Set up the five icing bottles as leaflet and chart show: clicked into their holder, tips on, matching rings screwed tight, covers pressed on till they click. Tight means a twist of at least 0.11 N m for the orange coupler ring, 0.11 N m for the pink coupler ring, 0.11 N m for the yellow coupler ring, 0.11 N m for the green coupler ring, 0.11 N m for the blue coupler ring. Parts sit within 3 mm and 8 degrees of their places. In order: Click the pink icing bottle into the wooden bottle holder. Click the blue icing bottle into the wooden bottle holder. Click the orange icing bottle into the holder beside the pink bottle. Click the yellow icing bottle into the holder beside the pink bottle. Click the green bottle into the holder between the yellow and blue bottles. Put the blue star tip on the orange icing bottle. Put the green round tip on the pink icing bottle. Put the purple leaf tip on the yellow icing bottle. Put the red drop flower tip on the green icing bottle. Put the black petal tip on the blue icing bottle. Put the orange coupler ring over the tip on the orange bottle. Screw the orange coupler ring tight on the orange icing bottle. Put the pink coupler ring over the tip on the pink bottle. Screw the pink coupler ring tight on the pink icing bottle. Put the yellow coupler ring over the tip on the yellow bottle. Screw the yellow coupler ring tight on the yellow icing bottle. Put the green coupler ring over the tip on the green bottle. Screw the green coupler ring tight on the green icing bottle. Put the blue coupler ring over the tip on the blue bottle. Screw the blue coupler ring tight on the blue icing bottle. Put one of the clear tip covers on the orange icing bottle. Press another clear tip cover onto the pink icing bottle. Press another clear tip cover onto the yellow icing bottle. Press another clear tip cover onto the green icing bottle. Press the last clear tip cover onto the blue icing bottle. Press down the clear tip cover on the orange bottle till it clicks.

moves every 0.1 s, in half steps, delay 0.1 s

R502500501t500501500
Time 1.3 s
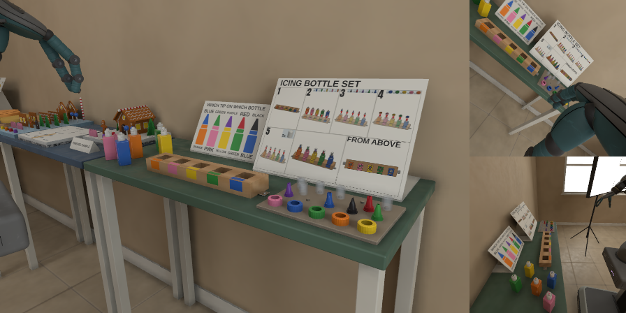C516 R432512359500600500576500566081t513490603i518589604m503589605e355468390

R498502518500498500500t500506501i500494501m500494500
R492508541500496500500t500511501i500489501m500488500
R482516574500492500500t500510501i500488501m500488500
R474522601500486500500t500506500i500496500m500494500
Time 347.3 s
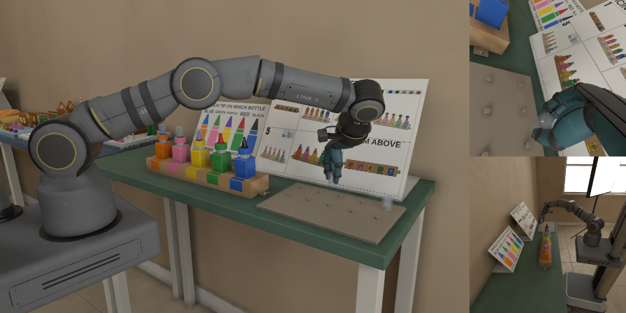C516 R553574433500600500492500600015t513526604i520554605m505553604e479512404

R398426550500490500500t501513496m500495498
R398426550499490502500t501514496m500494498
R398426550499490502500t502515495i498490497m500493497
R398426550499490502500
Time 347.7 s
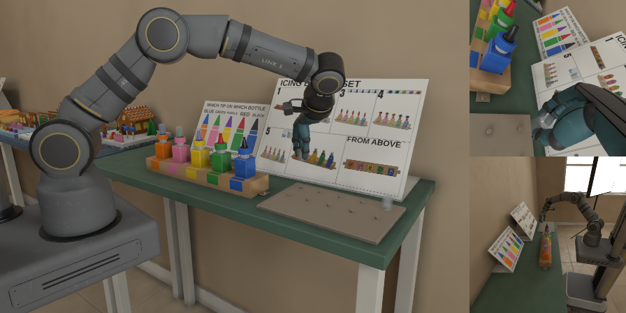C516 R534559443501600500487500599015t512527604i520554605m505553604e465493407

R397430552501490503500
R397434552501490503500
R393450554501490503500
R389468556500490500500
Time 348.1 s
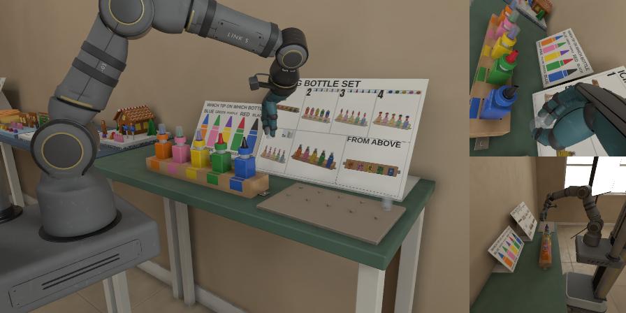C516 R516547451500600500481500598014t513527604i520554605m505552604e450483407

R385488558500490500500
R387502555500490500500
R401510548
R423514538501494503500
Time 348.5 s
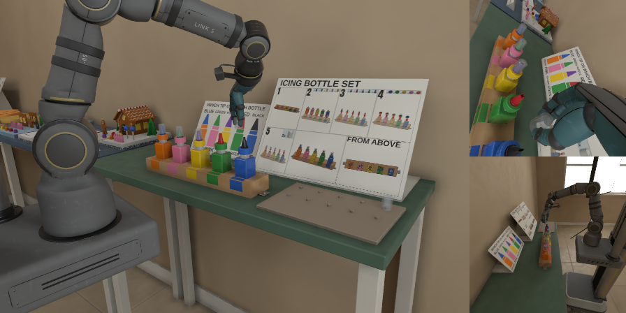C516 R496544461501600500475500597014t513527604i520553605m505552604e437477405

R454510522
Rt501513496i499491497m500496499
R496502502t501510497i499492498m500497499
hold
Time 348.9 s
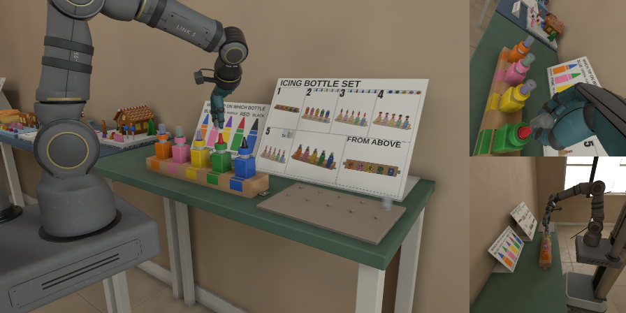C516 R486545466500600501473499596014t513527604i520553605m505552604e432476404

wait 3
R503500499
hold
hold
R504510501
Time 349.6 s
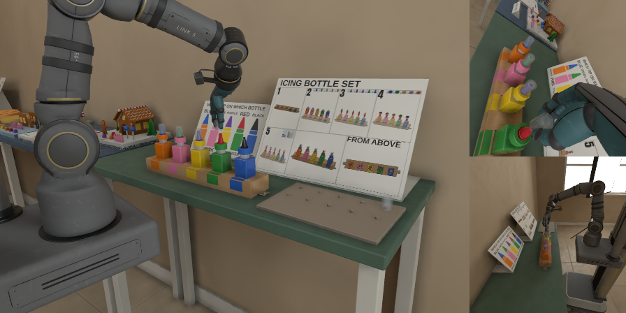C516 R486546466500600501473499596015t513526604i520553606m505553604e432476404

R506520499498500499500
R506528499
R504528498
R503528499
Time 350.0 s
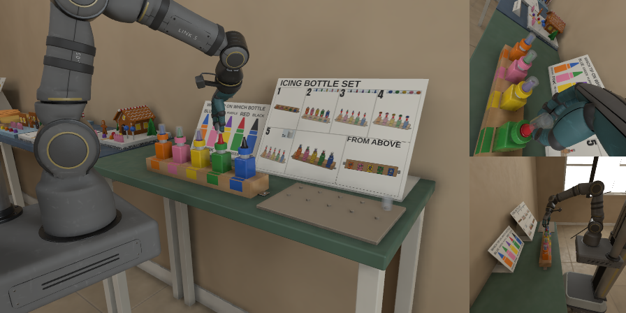C516 R487548466500600500473500596015t513526604i520553606m505553604e433476405

R501526498
R500522500
R500516500
R500512500
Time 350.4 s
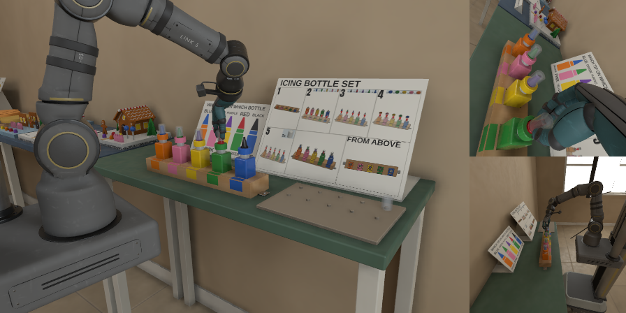C516 R487553466500600500473500596015t513526604i520553606m505553604e434476405

R501512498
hold
Rt501512497i499491497
R503506499t501514496m500496499
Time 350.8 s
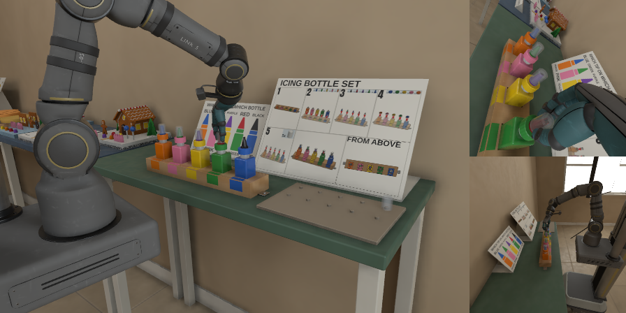C516 R487554466500600500473500596014t513526604i520553605m505552604e435476406

Rt501515495i498490496m500495498
hold
Rt502515495i498490497
R503508499m500495499
hold
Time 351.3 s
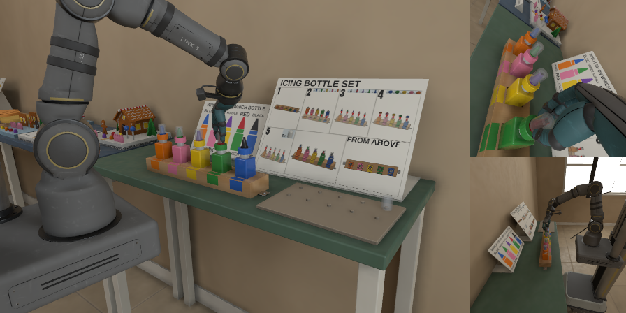C516 R487554466500600500473500596014t512527604i520553605m505552604e435477406

hold
R503504499
R503500499
R503496499
R501492498
R501490498
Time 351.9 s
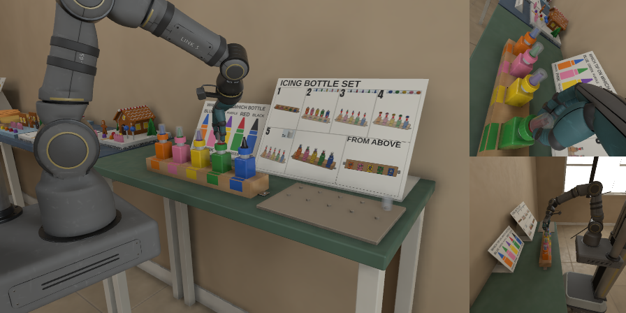C516 R487554466500600500473500596014t512527604i520553605m505552605e435477406

R501490498t502512496i499490497m500496498
R502490501t502514496m500495498
Rt502512496m500496498
Rt502510497i498492497m500497499
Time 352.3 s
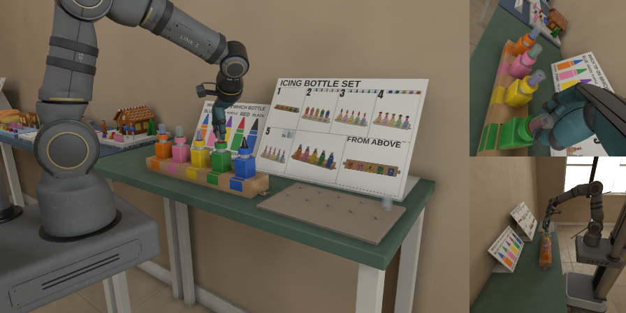C516 R487553466500600500473500596014t512526604i521553605m505552605e434476405

hold
hold
R501502498
R501506498
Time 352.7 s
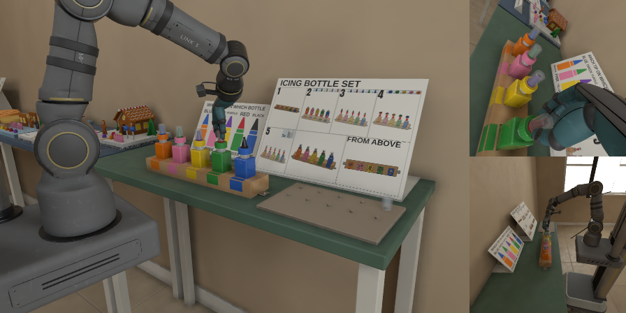C516 R487553466500600500473500596015t513526604i520553605m505552605e434476405

R501508498
R501508498
R500508500
R500510500
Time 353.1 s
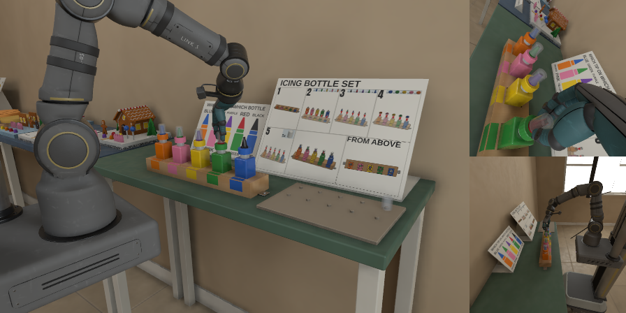C516 R487554466500600500473500596015t513526604i520553605m505552605e435476406

R502510501t501512497
Rt502513496i499491497
R503506499t502515495m500496498
Ri498490497
Rt502515495
hold
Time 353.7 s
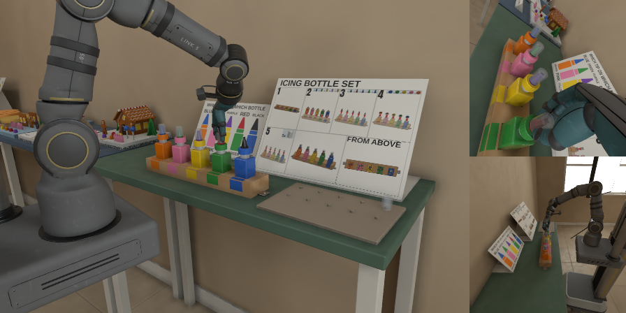C516 R487554466500600500473500596014t513526604i520553605m506552604e435477406

R503508499
R503510499
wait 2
Rt501511497i499492498m500497499
R503510499t500504499i500497499m500499500
Rt500499500i500501500m500501500
R503508499t500499500i500501500m500501500
R500502500t500498500i499502500m500502500
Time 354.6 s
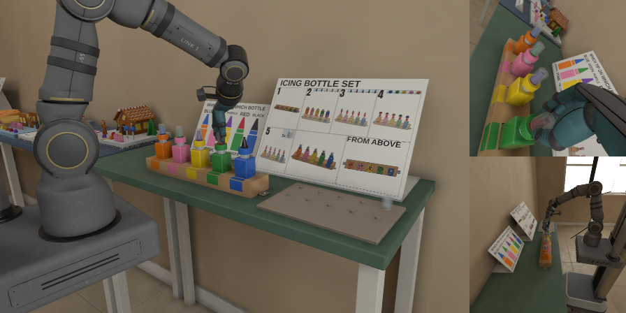C516 R487555466500600500473500596015t512526604i520554605m506553604e435477406

R500492500t500498500i500502500m500503500
R501472498500508500500t501493500i500506500m500506500
R509450497500520500500t501490500i500510500m500510501
R535442480500542500500t500491500i500508500
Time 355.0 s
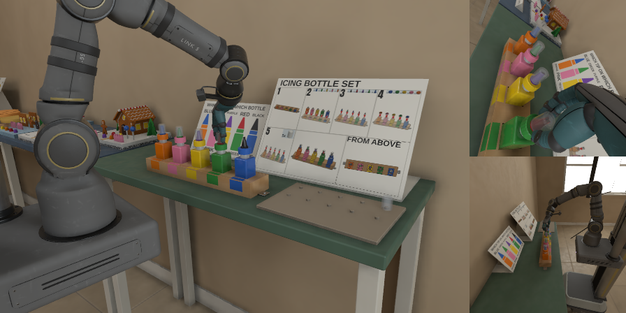C516 R487554466500600500474500596022t512523604i520557605m506556604e435476406

R565450464500560500500t500494500m500506501
R594470445500576500500
R610488436500582500500
R616502433500584500500
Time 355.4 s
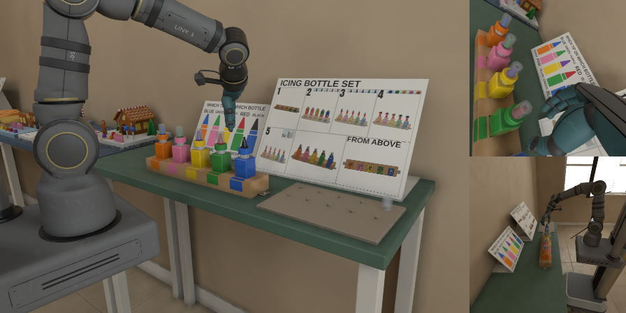C516 R496546461500600500504500600039t513514604i520565605m506565605e430475403

R618512434500584500500
R616524433498584499500
R615534435499582497500
R612544435499572497500
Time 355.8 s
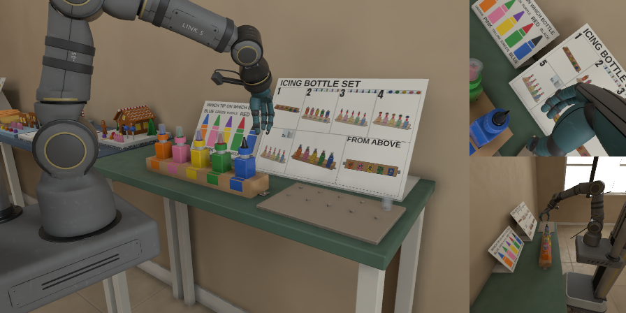C516 R515547449499600500551501586039t513513604i520565605m506565605e434476403

R611548437499560497500
R610550436498538499500
R610550436
R610552436
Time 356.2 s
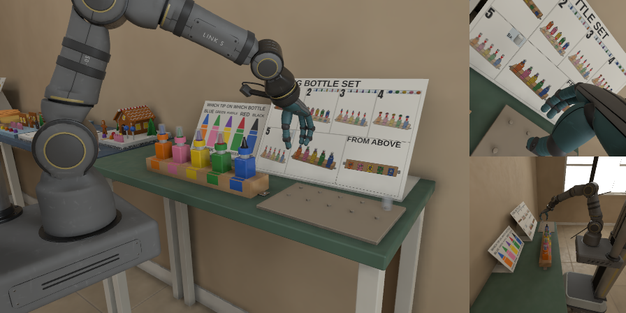C516 R534554438499600500579501561039t513513604i520565605m506565605e444479405

R611552437
R611552437501500498500
R611550437
R608550437
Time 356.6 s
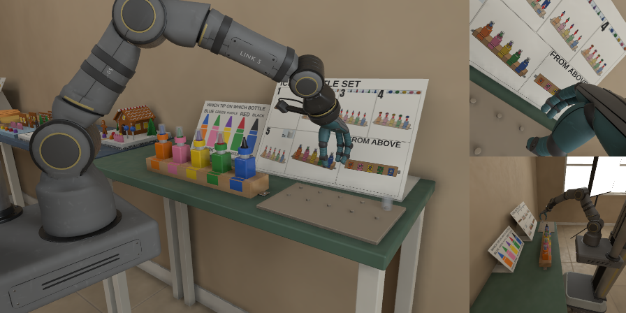C516 R553563427499600499581501559039t513513604i520565605m506565605e461489405

R605550440
R589546449
R571540458
R543526475
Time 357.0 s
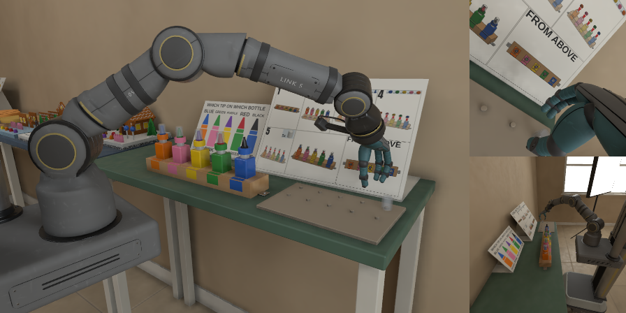C516 R571571417499600500581501559039t513513604i520565605m506565605e476505401

hold
hold
hold
hold
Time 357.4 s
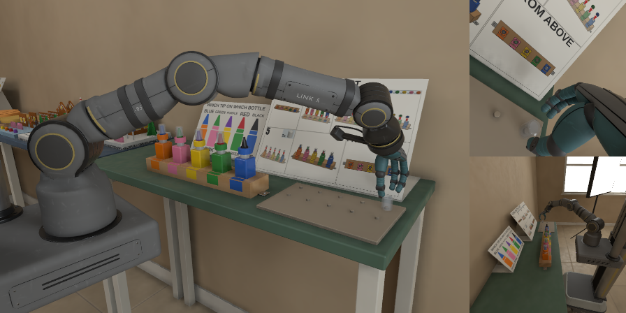C516 R576574414500600500581500559039t513513604i520565605m506565605e480513399

hold
R506512502
R508524503t500503500i500497500m500497500
R508536503t500505500i500495500m500495500
R504536501t500505500m500495500
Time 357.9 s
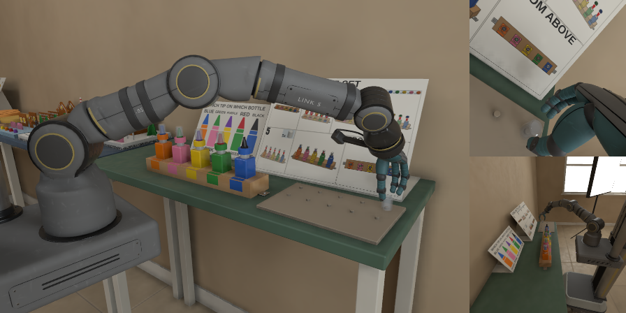C516 R577577414500600500581500559037t513515604i520564605m506564605e481515399

R503526499t500504500i500495500m500495500
Rt500499500i501500500m500499500
Rt500504499i500498499m500498499
Rt500501500i500498500m500498500
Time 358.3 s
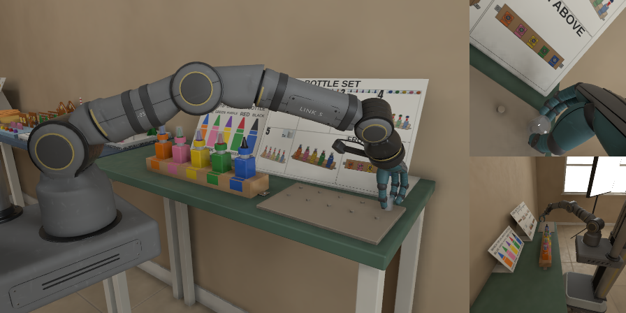C516 R578581414500600500581500559029t513518604i520560605m506559605e482518399

Rt500504500i500496500m500495500
hold
Rt500504500i500496500m500495500
Ri500496500
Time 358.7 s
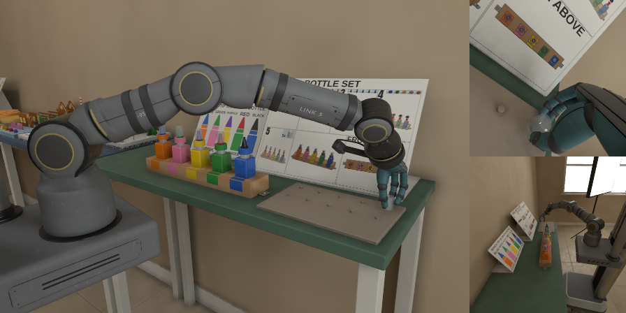C516 R578581414500600500581500559021t513522604i520556605m506555605e482518399

Rt500501500i500496500
Rt500504499i499499499m500499499
Rt501510497i499497499m500497498
Rm500497498
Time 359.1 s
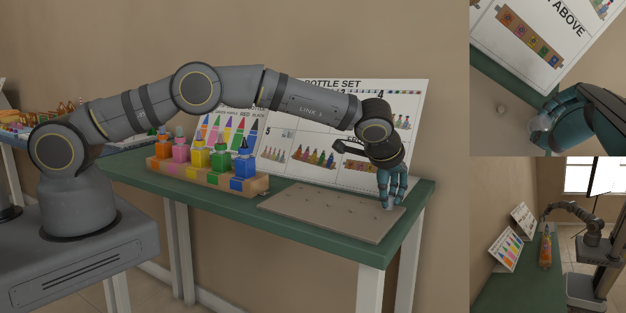C516 R578581414500600500581500559018t513523604i520554605m506552605e482518399

hold
Rt501508498i499494498m499496499
hold
hold
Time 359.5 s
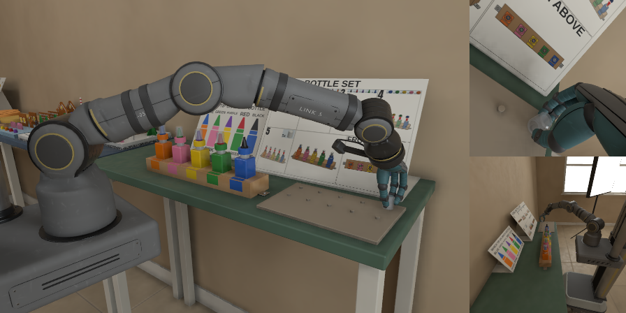C516 R578581414500600500581500559014t513525603i520554605m505550604e482518399

hold
Rt501509498
R499500502
hold
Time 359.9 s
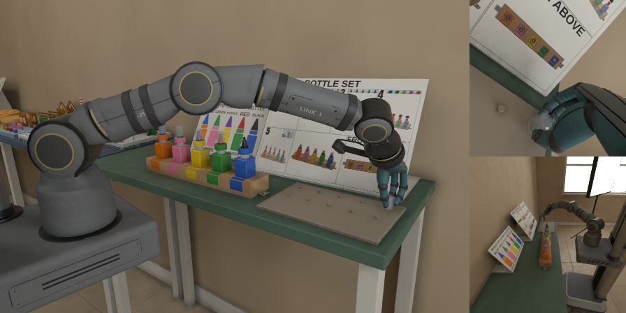C516 R578581414500600500581500559014t512525604i520554605m505549604e482518399

hold
hold
R488478507500496500500
R474458514500492500500
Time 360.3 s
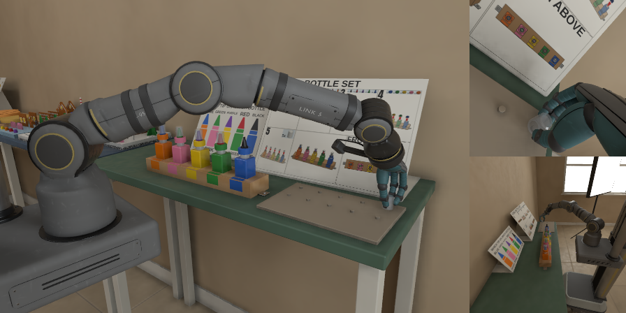C516 R577581414500600500581500559014t512525604i520554605m505549604e482517399

R444444530500480500500
R416444543500468500500
R397446554500460500500t501510498
R388446558500456500500t502511497i499493498m500497499
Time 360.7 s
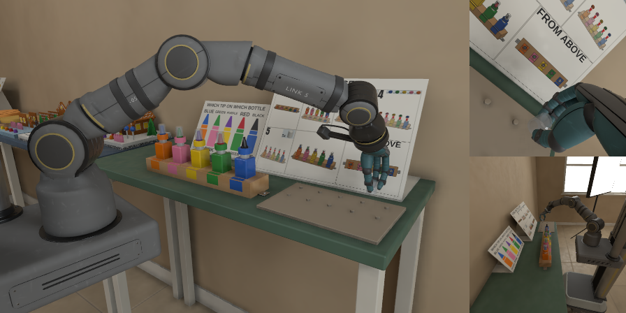C516 R568572419501600500573500568014t512525604i520554605m505550604e476507400

R387448559499454502500t502513496m500496498
R387448559499454502500t502513496i499492498m500495498
R387448559499454502500t502514496i499491498
R387448559501454503500
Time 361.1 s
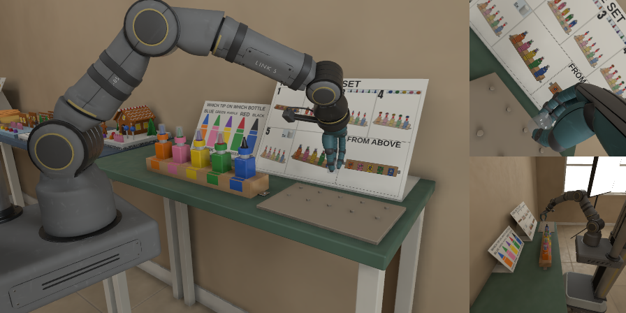C516 R548564429501600499553500585013t512526604i520554605m505549604e465492400

R387450559501454503500
R387450559501454503500
R388450558499454502500
R387450559499454502500
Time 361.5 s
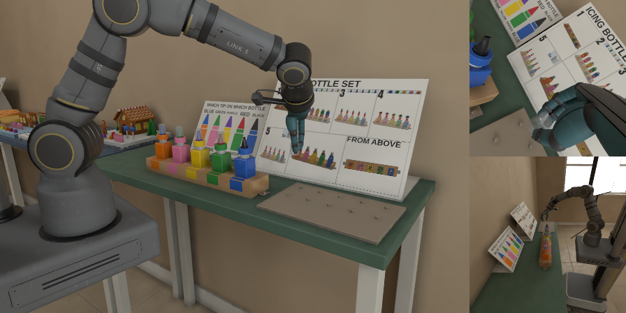C516 R529555440501600500528500596013t512526604i520554605m505549604e453483400

R387454559501454503500
R389458559501456503500
R402472550501464503500
R420484541499472502500
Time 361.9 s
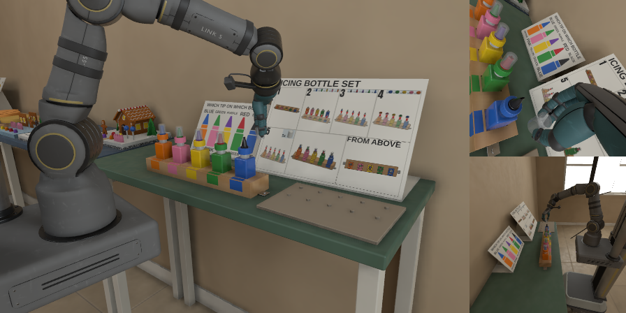C516 R510547449501600500502500600013t512526604i520554605m505549604e442478401

R452494526
hold
Rt502508498i499493498m500497500
hold
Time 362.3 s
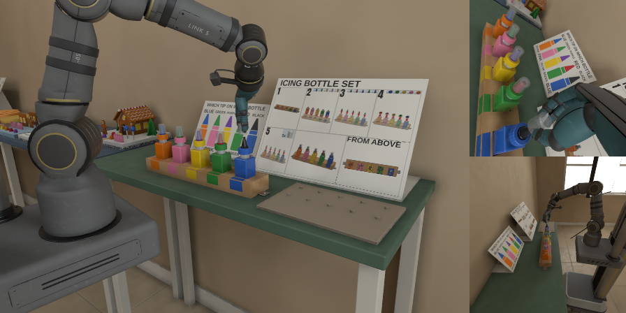C516 R502546454501600499493501600013t512526604i520554605m505549604e436476402

Rm500497499
Rt501508498
Ri499494498m500498499
R503504499t501509497
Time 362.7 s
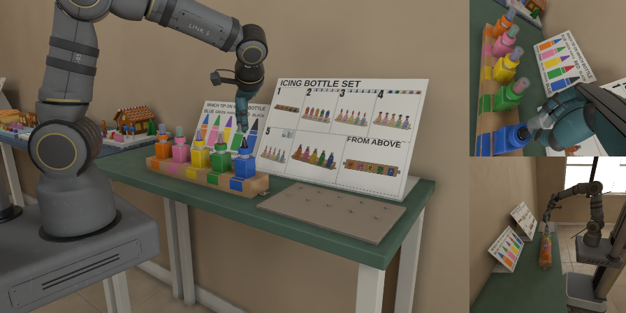C516 R502546454500600499493501600014t513525604i520553605m505549604e436477402

R506512499m500497499
R507522497502498501500i499494498
R506528499
R504528498
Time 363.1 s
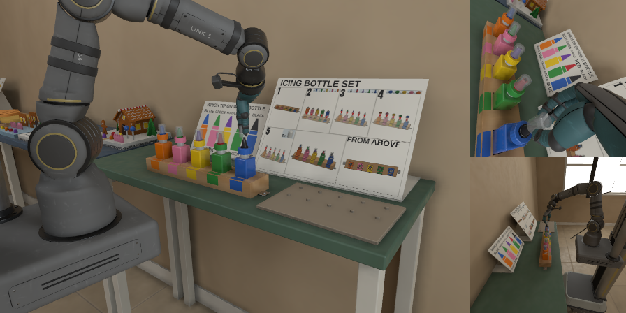C516 R502548453500600500493500600014t512525604i520553605m505549605e437477402

R503526499
R502522501
R502518501
R500512500
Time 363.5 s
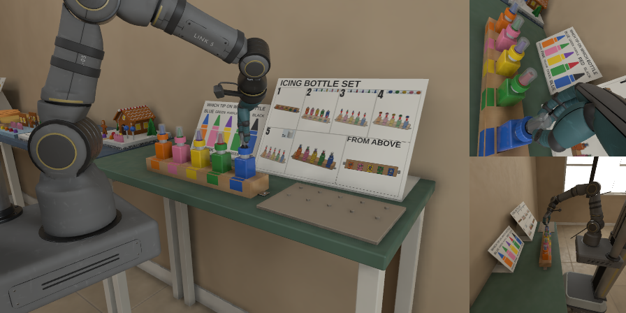C516 R503553453500600500492500600013t512525604i520553605m505549605e440477402

R500510500
R500508500
R500508500t502510497i499493498m500497498
Rt502512497m500496498
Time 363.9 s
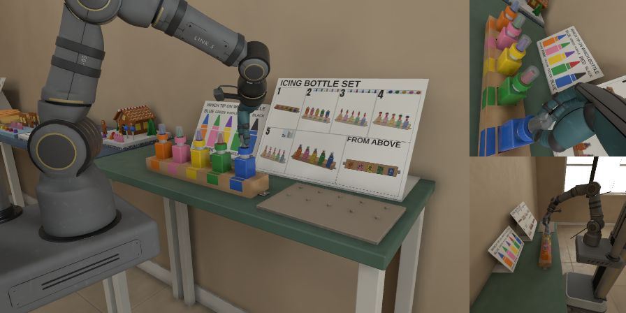C516 R503554453500600500492500600013t512525604i520553605m505549604e440478402

Rt503514496i498492498
Rt503515496
hold
Rt501507498i500496499m500498499
Rt500499500i501500500m500499500
Ri500501500m500501500
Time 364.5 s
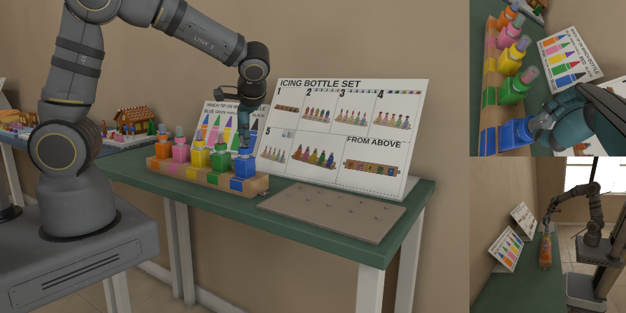C516 R502554453500600500492500600013t512525604i520553605m505549604e440478402

Rt500499500i500502500m500502500
R500502500t500498500i500502500m500503500
R500498500t500497500i500503500m500503500
R499482502t500491500i500508500m500512501
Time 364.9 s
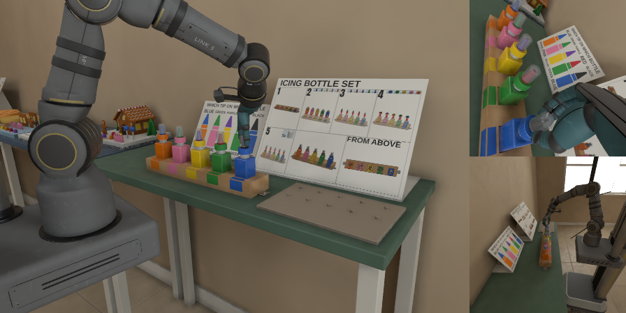C516 R502555453500600500492500600018t512523604i520555605m505551604e440478402

R498458503500498500500t501491500i500509500m500513501
R477446521500494500500m500511501
R444454545500486500500i500504500
R413472570499482502500
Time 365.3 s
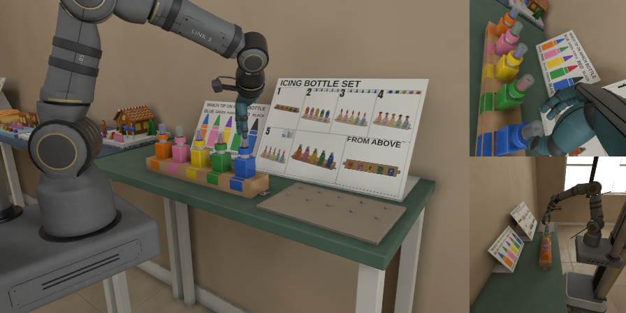C516 R501549454500600500491500600036t513515604i520563605m505563605e438477402

R396486585499478502500
R391494589499478502500
R391498589500478500500
R389500588502478501500
